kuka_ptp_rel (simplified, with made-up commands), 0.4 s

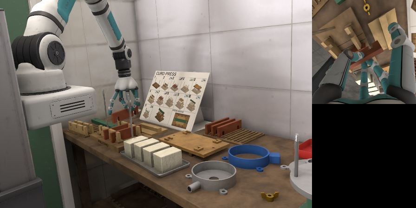R joints -27 34 109 -3 37 115, 512 220 138, 0 -3 -100, 7 -100 3, 8, tips 0 -13 145, 89 -29 145, 6 9 146, -6 9 146, -89 -29 145. Torso joints 754. Base. Camera -243 -822 423, 65 73 -21, 73 -68 -9

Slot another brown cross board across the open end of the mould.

PTP_REL {A1 -6.91, A2 1.24, A3 0.07, A4 0.31, A5 -1.01, A6 14.35}
GRIP(0.0)
SET_ring({ring_x -1.1, ring_y -0.1, ring_z 0.5})
